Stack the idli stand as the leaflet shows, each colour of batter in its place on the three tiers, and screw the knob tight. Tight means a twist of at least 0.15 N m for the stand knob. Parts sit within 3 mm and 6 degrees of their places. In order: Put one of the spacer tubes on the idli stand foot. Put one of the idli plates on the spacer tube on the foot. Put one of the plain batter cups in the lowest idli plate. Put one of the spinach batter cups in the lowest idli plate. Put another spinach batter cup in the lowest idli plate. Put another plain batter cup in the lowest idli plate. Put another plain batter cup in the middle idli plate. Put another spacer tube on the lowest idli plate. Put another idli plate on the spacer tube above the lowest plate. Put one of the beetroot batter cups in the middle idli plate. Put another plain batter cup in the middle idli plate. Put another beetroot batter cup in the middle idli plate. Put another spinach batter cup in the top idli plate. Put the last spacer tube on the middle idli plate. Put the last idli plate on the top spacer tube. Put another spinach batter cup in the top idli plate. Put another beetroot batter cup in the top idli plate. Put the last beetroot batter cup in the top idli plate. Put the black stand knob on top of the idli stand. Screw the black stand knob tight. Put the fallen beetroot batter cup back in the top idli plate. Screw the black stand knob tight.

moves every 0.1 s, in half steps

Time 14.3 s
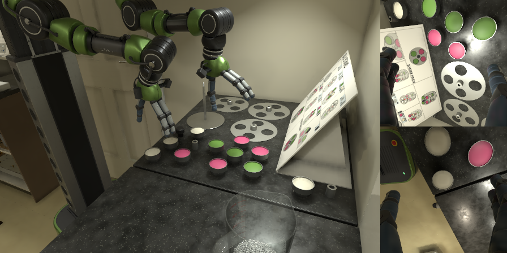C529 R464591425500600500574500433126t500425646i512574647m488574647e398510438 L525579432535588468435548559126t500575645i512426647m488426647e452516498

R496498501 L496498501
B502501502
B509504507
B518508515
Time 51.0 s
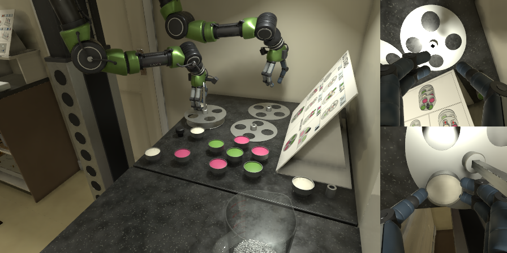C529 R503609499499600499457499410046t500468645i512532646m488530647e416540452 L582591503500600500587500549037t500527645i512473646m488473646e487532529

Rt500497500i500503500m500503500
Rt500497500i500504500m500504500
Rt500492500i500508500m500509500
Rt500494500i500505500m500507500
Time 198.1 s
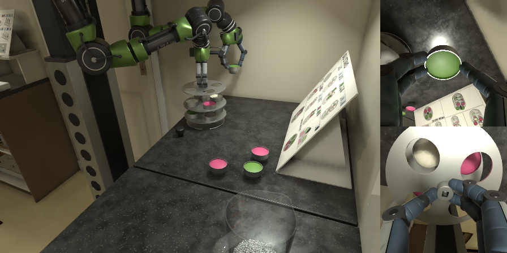C529 R507581487499600497484497401012t500485644i512515645m488513646e422540451 L542576525504600492593499536045t500532645i512470646m488470646e443542548

R496508501
R496506499
hold
hold
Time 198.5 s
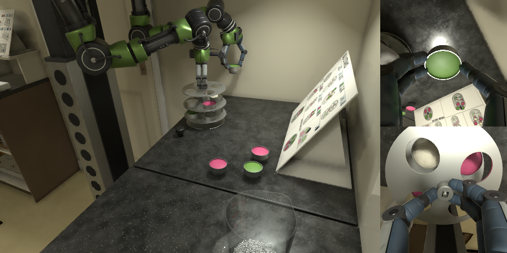C529 R507582487499600497484497401012t500485644i512515645m488513646e421540451 L542576526504600492593499536045t500532645i512470646m488470646e443542548

hold
R498502500
R498506498
R498508500
R498508500
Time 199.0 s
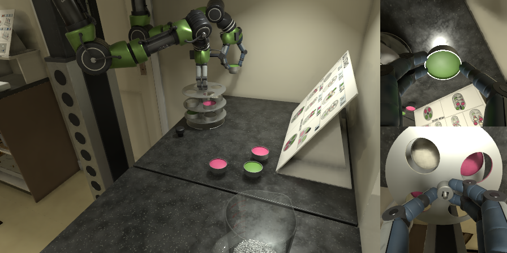C529 R507583487499600497484497401012t500485644i512515645m488513646e421540451 L542576526504600492593499536045t500532645i512470646m488470646e443542548

R498508500
R498508500t500513495i500489496m500487495
R498506500t500504499i500496499m500496499
Rt500499500i500501500m500501500
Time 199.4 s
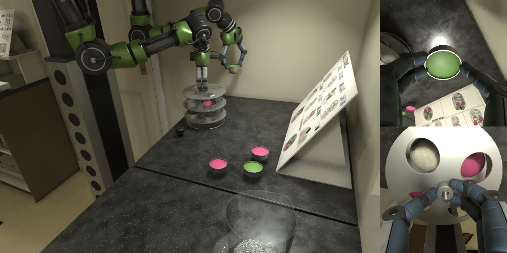C529 R507584487499600497484497401014t500484645i512516646m488514647e421540451 L542576525504600492593499536045t500532645i512470646m488470646e443542548

Rt500498500i500502500m500502500
Rt500497500i500503500m500503500
Rt500496500i500504500m500504500
Rt500488500i500513500m500515499
Rt500489501i500511501m500513500
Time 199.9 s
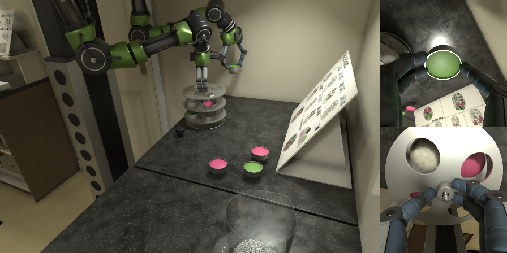C529 R507585487499600497484497401025t500479645i512522646m488519646e421540451 L542576525504600492593499536045t500532645i512470646m488470646e443542548

Ri500507501
hold
Rt500498500m500501500
Rt500498500
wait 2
R504490497
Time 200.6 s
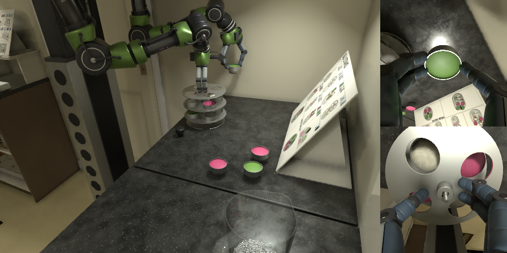C529 R507585487499600497484497401042t500470645i512529647m488529646e421540451 L542576525504600492593499536045t500532645i512470646m488470646e443542548

R513480494t500499500i500501500
R525464489500502500500
R533456477500506500500t500498500i500503500m500503500
R534466451500514500500
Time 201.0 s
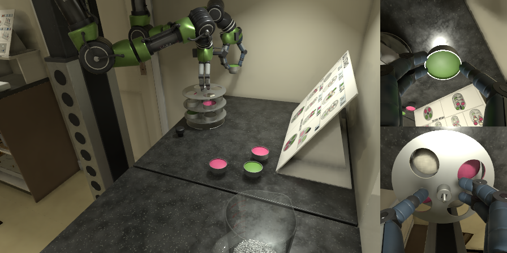C529 R510580485499600497483497401044t500469645i512530647m488529646e425539451 L542576526504600492593499536045t500532645i512470646m488470646e443542548

R534484423502524498500t500496500i500504500m500505500
R530500399502532498500
R533508386502536498500t500496500i500504500m500504500
R536512382502538498500t500497500i500504500m500503500
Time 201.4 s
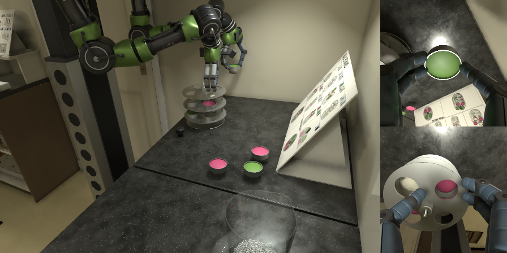C529 R516579471499600499468499405051t500465645i512533647m488534646e426539448 L542576526504600492593499536045t500532645i512470646m488470646e443542548

R538514384502538498500t500496500i500504500m500504500
R536518384502538498500i500503500
R533524384500536498500t500497500i500503500m500503500
R528530383500534498500
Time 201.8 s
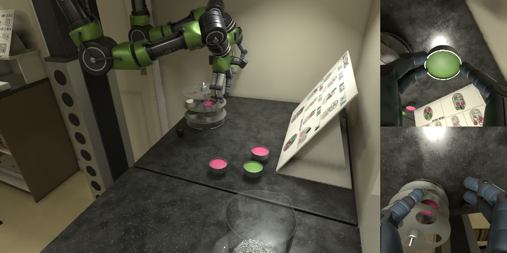C529 R523582452500600500448500414059t500461645i512537647m488537646e429539444 L542576525504600492593499536045t500532645i512470646m488470646e443542548

R526534381500532498500t500498500i500502500m500502500
R526538383500530498500
R527540385498528498500i500502500m500502500
R527542389498528500500t500499500
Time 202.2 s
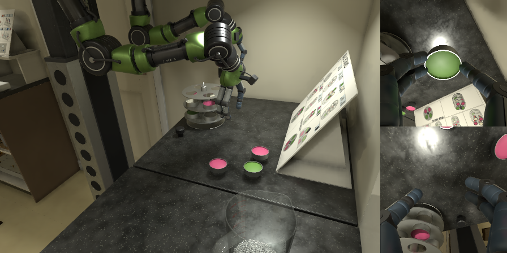C529 R528588433500600501434501425062t500460645i512539647m488539646e432537439 L542576525504600492593499536045t500532645i512470646m488470646e443542548

R527544389498528500500t500499500
R525542390498528500500i500501500
R523540390498528498500t500498500i500501500m500501500
R521540390500528498500
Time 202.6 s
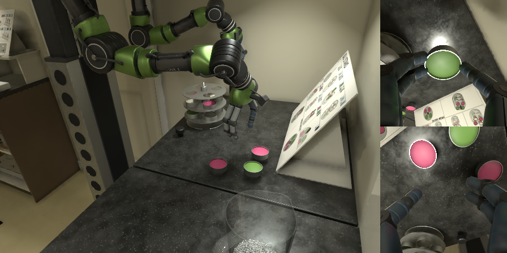C529 R532596414499600500423500436064t500459645i512540647m488540646e438534433 L542576525504600492593499536045t500532645i512470646m488470646e443542548

R521542392500526498500i500501500m500501500
R518548409500522498500
R513554430498518500500i500501500m500501500
R506556457
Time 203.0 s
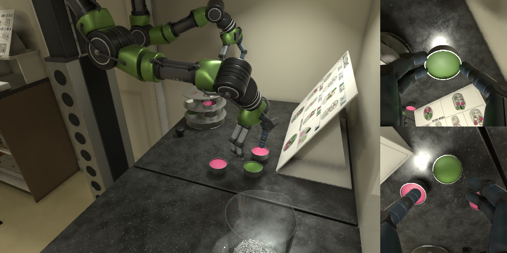C529 R536604398500600501415500447066t500458645i512541647m488541646e445530425 L542576525504600492593499536045t500532645i512470646m488470646e443542548

R503554477498506500500
R501546492
R500536498
R496524501
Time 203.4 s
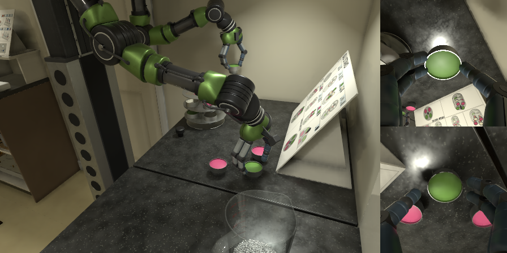C529 R537612395499600500414500450066t500458645i512541647m488541646e449527423 L542576525504600492593499536045t500532645i512470646m488470646e443542548

hold
hold
Rt500504500i500496500m500496500
Rt500505500i500495500m500495500
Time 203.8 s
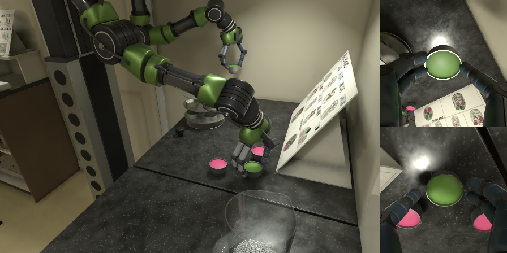C529 R536614395500600500414500450065t500458645i512541647m488541646e449526422 L542576525504600492593499536045t500532645i512470646m488470646e443542548

Rt500505500i500495500m500495500
Rt500505500i500495500m500495500
Rt500505500i500495500m500495500
Rt500505500i500495500m500495500
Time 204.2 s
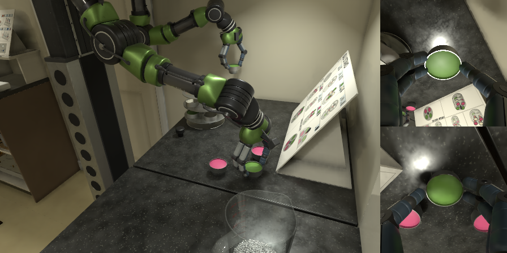C529 R537614395500600500414500450053t500464645i512535647m488534646e449526422 L542576525504600492593499536045t500532645i512470646m488470646e443542548

Rt500505500i500495500m500495500
Rt500505500i500495500m500495500
Rt500499500i500501500m500495500
Rt500502500i500498500m500499500
Rt500508498i500494499m500496499
Rt500514497i500490498m500492498
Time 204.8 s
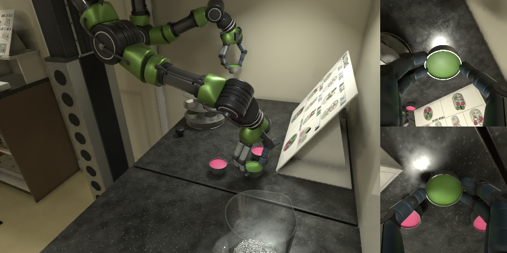C529 R536614395500600500414500450047t500467645i512532647m488531647e449526422 L542576525504600492593499536045t500532645i512470646m488470646e443542548

Rt500514497i500489498m500491498
Rm500490498
Rt500513497i500488498
R498492500
R500480500 Lt500488497i500508499
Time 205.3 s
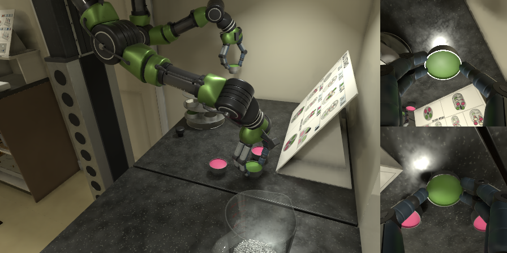C529 R537613395500600500414500450045t500469645i512532647m488530646e449526422 L542576525504600492593499536045t500532645i512470646m488470646e443542548

R498466500
R496452499
R494440503
R495432509500498500500
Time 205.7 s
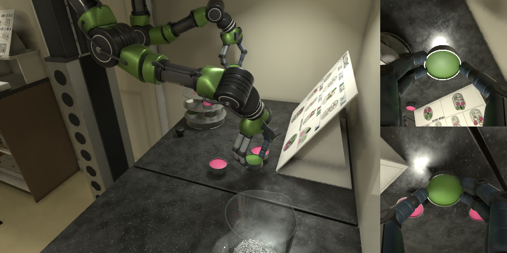C529 R536606395500600500414500450045t500469645i512532647m488530646e446528424 L542576525504600492593499536045t500531645i512469647m488469646e443542548

R496428527500494500500
R491432550500488500500
R488440572500482500500
R486448589500478500500
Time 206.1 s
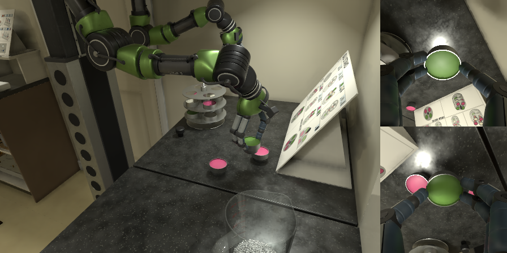C529 R535595404500600500417500444045t500469645i512532647m488530646e442532428 L542576525504600492593499536045t500531645i512469647m488469646e443542548

R487454597500476500500
R486458601500476500500
R486458601500476500500
R486458601502476500500
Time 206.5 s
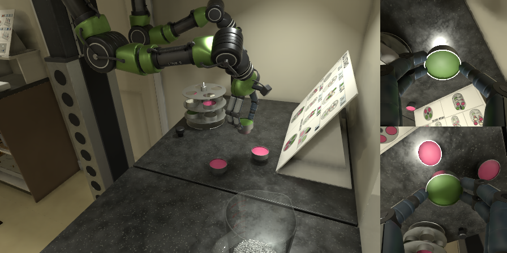C529 R533588420501600499426500433045t500469645i512532647m488530646e438535434 L542576525504600492593499536045t500531645i512469647m488469646e443542548

R484458601502476502500
R482458601502476502500
R477456600500476500500
R477456600500476500500
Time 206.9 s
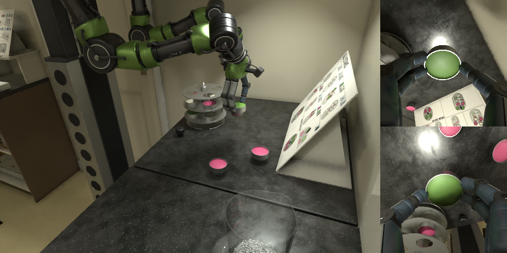C529 R531581437500600500436500423045t500469645i512532647m488530646e435536439 L542576525504600492593499536045t500531645i512469647m488469646e443542548

R477456600500476500500
R477460600502474500500
R477468600502474502500
R477478600500474502500
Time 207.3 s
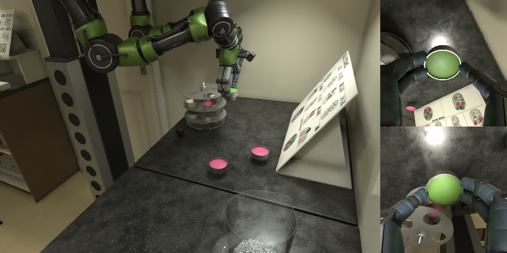C529 R527575453500600500448500415045t500469645i512532647m488530646e433537443 L542576525504600492593499536045t500531645i512469647m488469646e443542548

R477484600500474500500
R477492600500474500500
R477496598500474500500
R477498596500476500500
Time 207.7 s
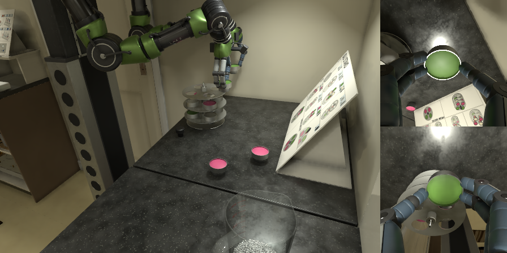C529 R524574470500600499461499408045t500469645i512532647m488530646e433537448 L542576525504600492593499536045t500531645i512469647m488469646e443542548

R475498594500476500500
R475498594500476500500
R478502588500476500500
R479506580500480500500
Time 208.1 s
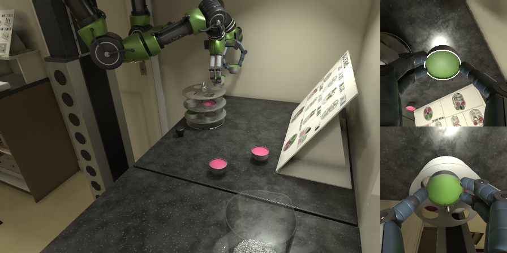C529 R521574485500600498474498403045t500469645i512532647m488530646e433537452 L542576526504600492593499536045t500531645i512469647m488469646e443542548

R484514561502484500500
R489520536
R494520515
R495512505500498500500
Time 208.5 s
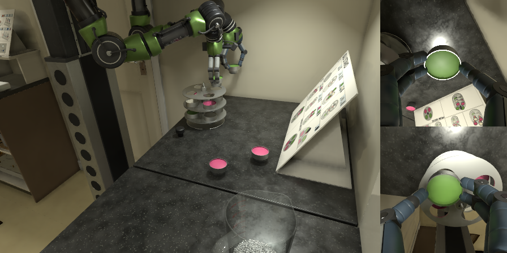C529 R519577491500600499479499402045t500469645i512532647m488530646e433537454 L542576526504600492593499536045t500531645i512469647m488469646e443542548

hold
hold
hold
R496506499
R495514497
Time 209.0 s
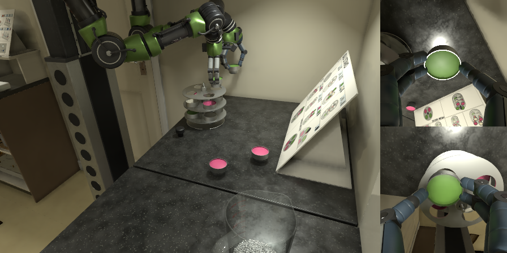C529 R519578491500600499479499402045t500469645i512532647m488530646e433537454 L542576526504600492593499536045t500531645i512469647m488469646e443542548

R495518497500500498500 Li500510498
R497518496
R498516498
R498516498
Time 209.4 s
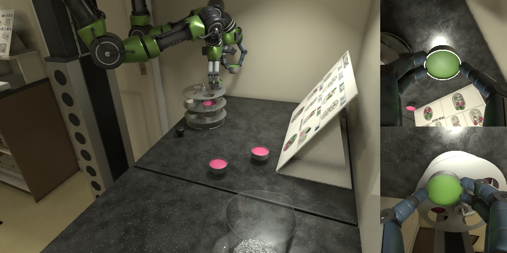C529 R519581491501600498479499402045t500469645i512532647m488530646e432537453 L542576525504600492593499536045t500531645i512469647m488469646e443542548

R500516500
R500514500t500509498i500491498m500492498
R498508500t500503500i500497500m500497500
Rt500499500i500501500m500501500
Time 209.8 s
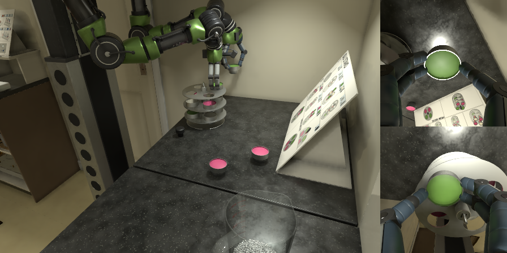C529 R519584491501600498479499402045t500469645i512532647m488530646e432537453 L542576526504600492593499536045t500531645i512469647m488469646e443542548

Rt500498500i500502500m500502500
Rt500497500i500503500m500504500
Rt500496500i500504500m500504500
Rt500494500i500505500m500506500
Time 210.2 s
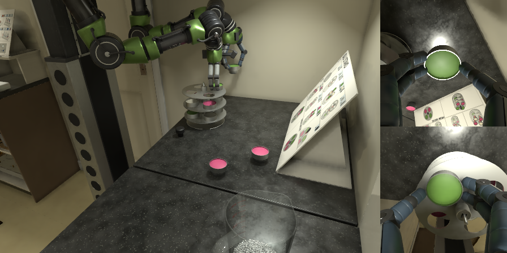C529 R519584491501600498479499402052t500465645i512535647m488533647e431537453 L542576526504600492593499536045t500531645i512469647m488469646e443542548

hold
hold
Rm500502500
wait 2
R498486498
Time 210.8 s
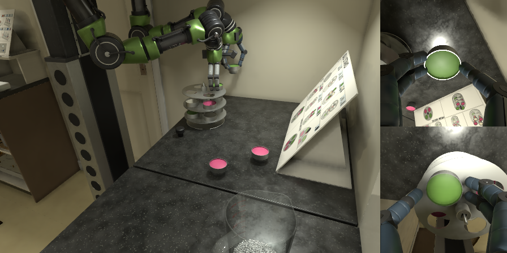C529 R519584491501600498479499402061t500461645i512538647m488538646e431537453 L542576526504600492593499536045t500531645i512469647m488469646e443542548

R497470496
R500458482500502500500
R503454461500506500500t500499500i500501499m500502500
R507468430500514500500
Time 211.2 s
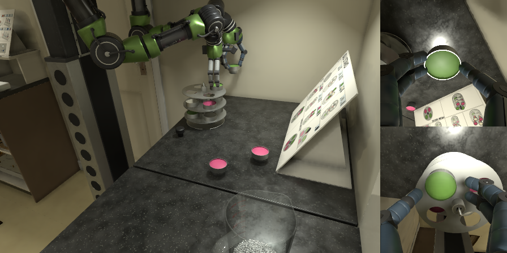C529 R519579489501600498478499402061t500460645i512539647m488539646e432537453 L542576526504600492593499536045t500531645i512469647m488469646e443542548

R511484404502520502500t500498500i500502500m500502500
R510496384502524502500
R507500372502526502500t500498500i500502500m500502500 L495498497
R504506368500526500500 L492496487
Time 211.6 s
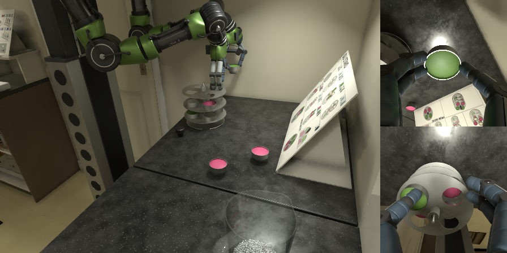C529 R521577471500600500466500406065t500459645i512540647m488540646e431538448 L542576525504600492593499536045t500531645i512469647m488469646e443542548

R500514369500524500500m500501500 L489494475
R495526374500522500500 L484492460500502500500
R489534378500522500500 L480492444
R484544381500522500500 L476490429502504500500
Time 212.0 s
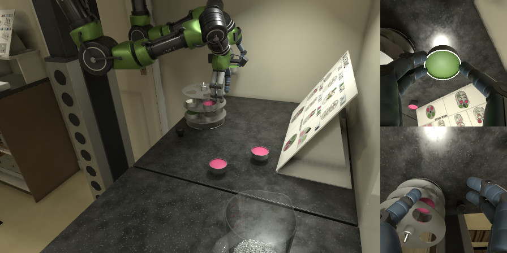C529 R521580450500600501454501411066t500458645i512541646m488541646e428539443 L540575520504600492594499535045t500531645i512469647m488469646e443542548

R480550382498520500500 L470488417502504500500
R476556384498520498500 L468484412502504500500
R475558388498520498500 L465484408500504502500
R473560393498520500500 L465484410500504502500
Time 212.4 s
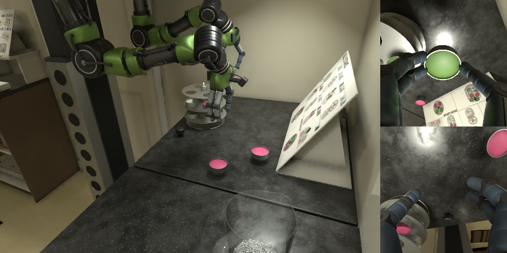C529 R518589431500600501444501417066t500458645i512541646m488541646e425539439 L535573506504600493594498533045t500531645i512469647m488469646e446542548

R473558393498518500500 L462488412500504502500
R475556390498518500500 L456492415500504500500
R477552390500518498500 L449496420500504500500
R481554404500516500500 L441500425500504500500
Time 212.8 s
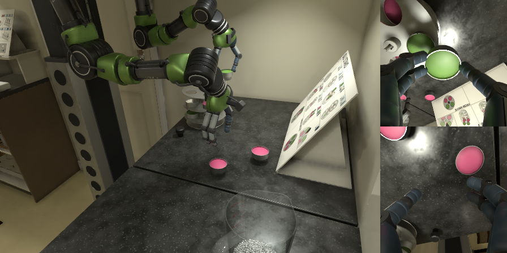C529 R514599413500600501436500424066t500458645i512541646m488541646e425539435 L529571491504600494595498531045t500531645i512469647m488469646e449542545

R483556424498514500500 L436504432498504500500
R489558449 L432504435498504500500
R492556471 L431506441
R496548488 L438510446500504502500
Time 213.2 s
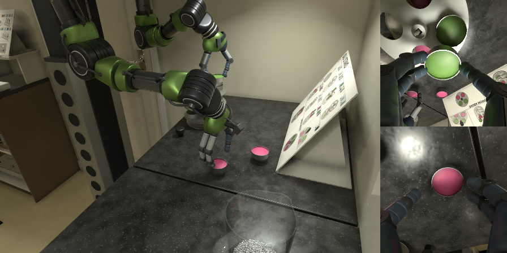C529 R512609402500600500431500428066t500458645i512541646m488541646e426538432 L518572480504600493596498529045t500531645i512469647m488469646e450542545

R497538496t500504500i500496500m500496500 L445518455
R498524500t500505500i500495500m500495500 L461522469t500488497i500511497m500511498
Rt500505500i500495500m500495500 L477524483
Rt500505500i500495500m500495500 L489518495498500500500
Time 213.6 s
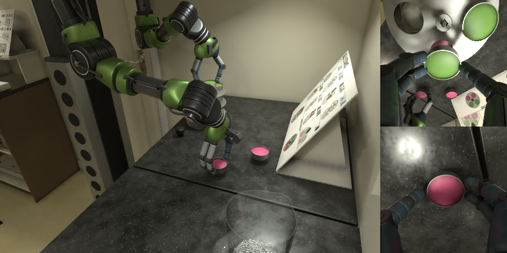C529 R512614402500600500431500428058t500462645i512537646m488537646e427538431 L511576474503600494596499528045t500531645i512470646m488469646e450542544

Rt500505500i500495500m500495500
Rt500505500i500495500m500495500
Rt500505500i500495500m500495500
Rt500505500i500495500m500495500
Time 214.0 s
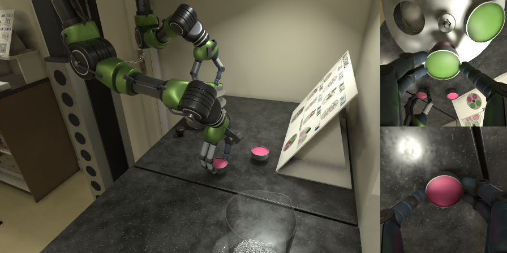C529 R512614402500600500431500428048t500467645i512533647m488532647e427538431 L511577474503600493596499528045t500531645i512470646m488469646e450542545

Rt500501500i500499500m500499500
Rt500505499i500496499m500497499
Rt500510497i500492498m500493498
R500500502t500514497i500489498m500490498
R501498504t500513497i500490498
Rt500513497i500489498m500489498
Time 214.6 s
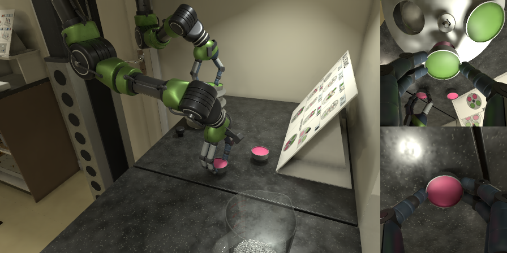C529 R513614402500600500431500428045t500469645i512532646m488531646e428538431 L511577474503600493596499528045t500531645i512470646m488469646e450542545

hold
hold
L499506504
L499514506498500498500
L499520506
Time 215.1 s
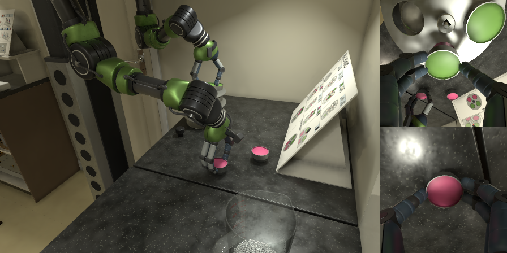C529 R513614402500600500431500428045t500469645i512532646m488531646e428538431 L511578474503600493596499528045t500531645i512470646m488469646e449542546

L499520504
L498518502
L498516502
L498514500
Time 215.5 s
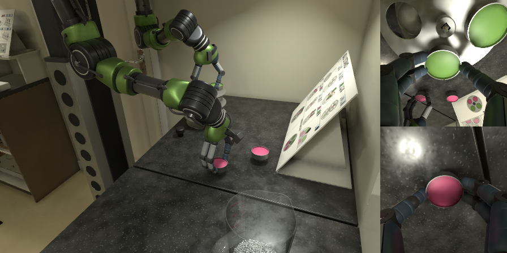C529 R513614402500600500431500428045t500469645i512532646m488531646e428538431 L511581474504600492596499528045t500531645i512470646m488469646e449542547

L498512500t500491498i500508498m500508498
L498508500t500497500i500503500m500503500
L498504502t500501500i500499500m500499500
Lt500502500i500498500m500498500
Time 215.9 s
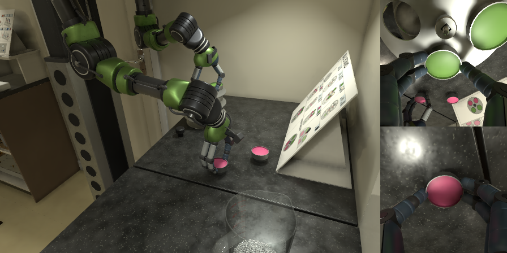C529 R513614402500600500431500428045t500469645i512532646m488531646e428538431 L511583474504600492596499528047t500533645i512469647m488469647e449542547

Lt500503500i500497500m500497500
Lt500504500i500496500m500496500
Lt500506500i500494500m500494500
Lt500504500
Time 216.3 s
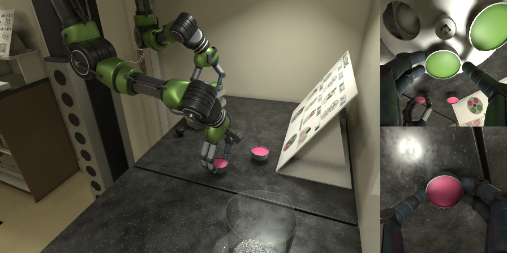C529 R513614402500600500431500428045t500469645i512532646m488531646e428538431 L511583474504600492596499528055t500537645i512465646m488465647e448542547

Lm500497500
Lt500501500
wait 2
R498486500 L498486500
R498474500 L500472502
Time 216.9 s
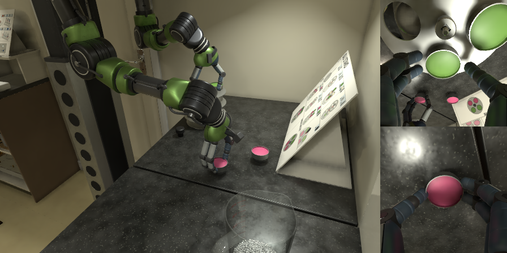C529 R513613402500600500431500428045t500469645i512532646m488531646e427538431 L511582474504600492596499528060t500539645i512462646m488462647e449542547

R498458500 L501452504
R496448503 L506440511
R495436509 L519444532502500502500
R491430519 L536458554504498501500
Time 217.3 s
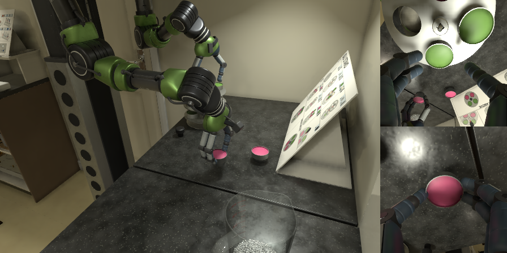C529 R512605402500600500431500428045t500469645i512532646m488531646e426538432 L513574477503600492596499528060t500539645i512462646m488462647e449542546

R487428536500498500500 L553476577505496503500
R481430551500496500500 L563488594506496503500
R477436570500494500500 L565496606506496503500
R473442580500494500500 L560502611506496503500
